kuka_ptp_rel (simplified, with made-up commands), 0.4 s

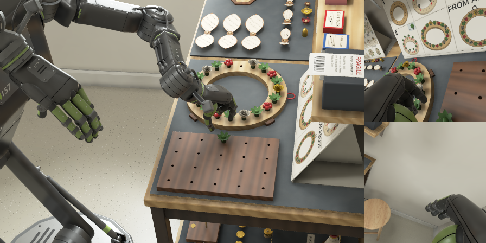R joints 106 45 -51 102 -101 115 -131, 447 -230 499, 0 0 -100, 100 0 0, 96, tips 15 -12 123, 21 106 124, 4 106 125, -13 107 122, -28 104 102. L joints 56 36 -66 98 26 -110 105, 523 248 96, 2 4 -100, -51 -86 -4, 31, tips 15 -15 124, 15 -78 125, 6 -43 74, -10 -40 66, -21 -39 60. Torso joints 451. Base. Camera 1036 -837 1217, -37 63 -68, 90 43 -9

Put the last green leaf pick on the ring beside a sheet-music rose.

R: PTP_REL {A1 -0.02, A2 0.02, A3 -0.01, A4 -0.04, A5 -0.02, A6 -0.04, A7 -0.05}
L: PTP_REL {A1 0.41, A2 -0.96, A3 -0.04, A4 -1.44, A5 -0.18, A6 0.29, A7 -0.39}
L: GRIP(30.7)
